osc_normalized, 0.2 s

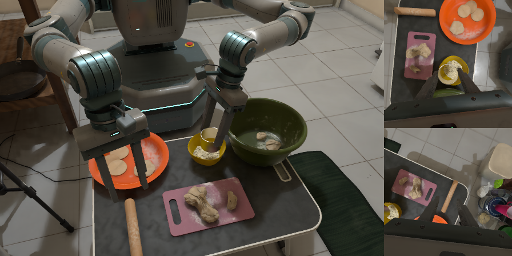R 862 -187 444, 21 6 -98, 26 -97 0, 56. L 686 60 380, 6 -22 -97, -97 -23 -1, 62. Camera 1256 -159 964, -71 20 -68, 27 96 1

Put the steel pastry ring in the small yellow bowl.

[0.000, 0.000, 0.000, 0.000, 0.000, 0.000, 0.13, -0.026, 0.001, 0.006, 0.000, 0.000, -0.016, 0.11]
